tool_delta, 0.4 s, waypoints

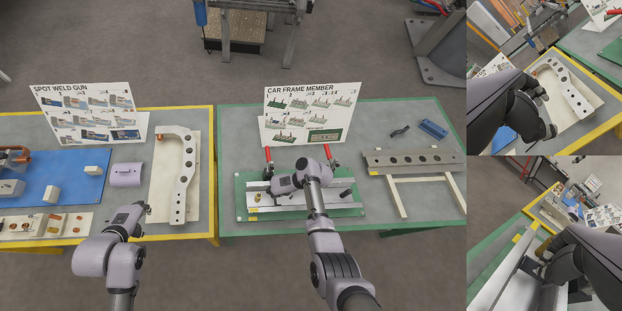R 173 883 250, -5 100 0, -100 -5 -4, 0, tips 15 40 124, 21 52 126, 5 53 125, -12 43 55, -28 40 51. L -281 723 119, 0 100 0, 0 0 -100, 44, tips 15 -17 124, 23 -76 125, 5 -76 125, -11 -40 66, -27 -37 59. Base. Head 0 64. Camera 985, 0 90 44, 100 0 0

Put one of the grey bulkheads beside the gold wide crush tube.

R500500508t502511496i499492497m500495498r500500500l500500500 L500500500500500500501t500500500m500500500r500500500l500500500 B500500500 E501500
